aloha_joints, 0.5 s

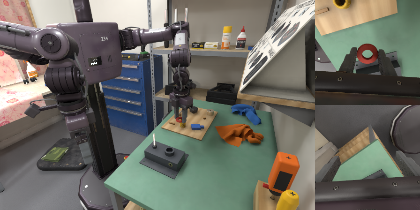R joints 126 54 -129 112 -74 15 -109, 450 -276 219, 0 0 -100, -95 31 0, 110. L joints 99 35 -113 96 -71 5 50, 492 161 129, 0 0 -100, 98 -19 0, 41. Torso joints 732. Camera 873 -403 534, -61 66 -44, 74 67 -4
[1.723, 0.605, -1.971, 1.679, -1.245, 0.086, 0.872, 0.37, 2.193, 0.937, -2.254, 1.947, -1.292, 0.266, -1.904, 1.00, 0.732]

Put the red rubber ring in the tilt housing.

[1.799, 0.299, -1.973, 1.636, -1.224, 0.193, 1.136, 0.29, 2.191, 0.937, -2.255, 1.947, -1.290, 0.265, -1.904, 1.00, 0.733]
